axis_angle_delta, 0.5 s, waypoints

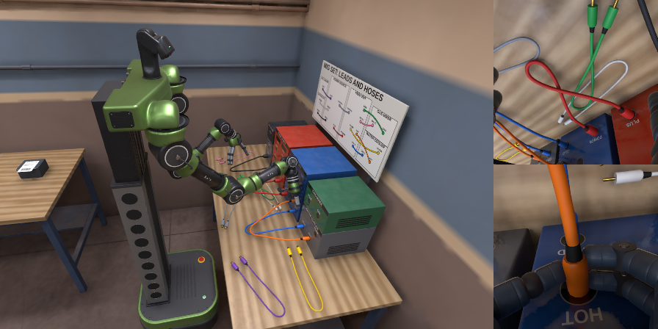R 666 -56 112, 18 7 -98, 0 100 7, 11, tips 0 -14 128, 12 13 130, -12 15 130. L 428 303 189, 18 -25 -95, 82 58 0, 126, tips 0 75 146, 12 -74 147, -12 -74 147. Base. Camera 162 -1020 1061, 19 80 -56, 98 -20 4

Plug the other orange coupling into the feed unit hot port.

right position: 0.0 0.0 0.0; rotation: -0.11 -0.13 -0.99 0.1; gripper: 2.4; thumb: 0.0 -0.8 0.0; index: 0.0 0.7 0.1; middle: 0.0 0.5 0.0
left position: 0.0 -0.1 0.0; thumb: 0.0 0.0 0.0; index: 0.0 0.0 0.0; middle: 0.0 0.0 0.0
base: 0.0 -0.1 0.0
